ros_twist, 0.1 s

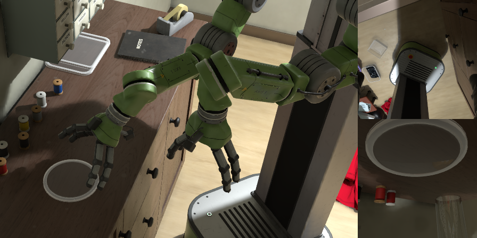R 681 -32 60, 65 1 -76, -1 100 0, 126, tips 18 -90 136, 18 91 136, -18 90 137, -18 -91 136. L 499 239 232, 0 0 -100, 43 -91 0, 126, tips 18 74 147, 18 -74 147, -18 -74 147, -18 74 147. Camera 1052 946 1170, -41 -62 -67, -87 49 9

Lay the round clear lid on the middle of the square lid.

right_twist: {linear: {x: 0.088, y: -0.004, z: -0.074}, angular: {x: 0.04, y: -0.26, z: 0.01}}
right_gripper: {position: 0.126}
right_thumb: {thumb_x: 0.000, thumb_y: 0.000, thumb_z: 0.000}
right_index: {index_x: 0.000, index_y: -0.023, index_z: 0.011}
right_middle: {middle_x: 0.000, middle_y: -0.031, middle_z: 0.017}
right_ring: {ring_x: 0.000, ring_y: 0.018, ring_z: 0.011}
left_twist: {linear: {x: 0.000, y: 0.000, z: 0.000}, angular: {x: 0.00, y: 0.00, z: 0.00}}
left_gripper: {position: 0.126}
left_thumb: {thumb_x: 0.000, thumb_y: 0.000, thumb_z: 0.000}
left_index: {index_x: 0.000, index_y: 0.000, index_z: 0.000}
left_middle: {middle_x: 0.000, middle_y: 0.000, middle_z: 0.000}
left_ring: {ring_x: 0.000, ring_y: 0.000, ring_z: 0.000}
